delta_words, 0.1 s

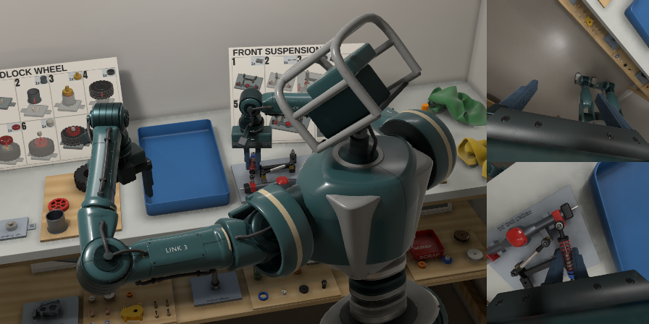R -13 1157 1612, 0 100 0, -100 0 4, 17. L -283 905 1139, 0 100 0, 79 0 62, 110. Base. Camera 1213, -2 58 81, 100 3 0

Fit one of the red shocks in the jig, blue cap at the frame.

R down 6 tipaway 0 close 17 L right 0 B500500500
